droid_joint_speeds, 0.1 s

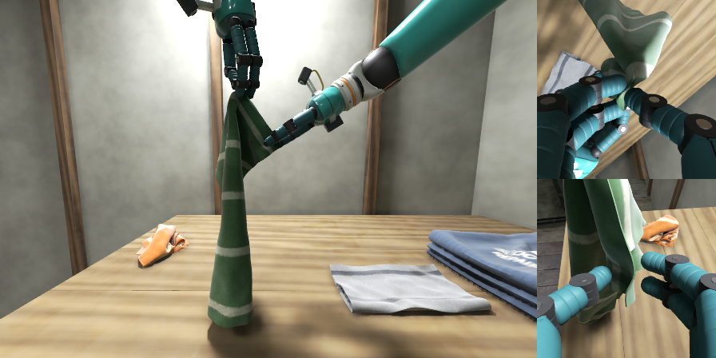R joints 127 47 -131 76 26 47 171, 572 -10 1147, 12 84 -53, 99 -10 7, 24, tips 0 -21 146, 12 20 147, -12 20 147. L joints 116 39 -65 65 -83 99 86, 549 48 1236, 26 -10 -96, 82 54 17, 0, tips 0 7 143, 12 -8 145, -12 -7 145. Torso joints 486. Base. Head 0 6. Camera 200 0 1107, 99 0 -10, 0 -100 0

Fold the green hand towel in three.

[0.00, 0.00, 0.00, 0.00, 0.00, 0.00, 0.00, 0.81, 0.000, 0.000, 0.000, 0.000, 0.000, 0.000, 0.000, 0.000, 0.000, 0.00, 0.00, 0.00, 0.00, 0.00, 0.00, 0.00, 1.00, 0.000, 0.000, 0.000, 0.000, 0.000, 0.000, 0.000, 0.000, 0.000, 0.000, 0.000, 0.000, 0.00, 0.00, 0.00]
